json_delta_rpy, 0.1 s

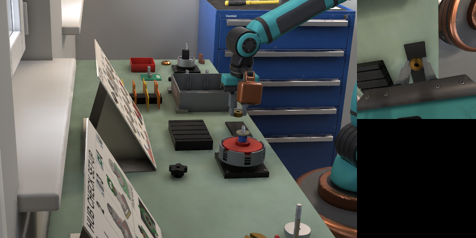R 506 225 56, 0 0 -100, -96 -29 0, 30. Base. Camera 532 2014 676, 8 -94 -34, -99 -10 3

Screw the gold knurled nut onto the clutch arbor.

{"arm": {"position": {"x": 0.2, "y": 16.0, "z": 5.7}, "rotation": {"roll": -0.2, "pitch": 0.0, "yaw": 5.8}, "grip": 0.19}}
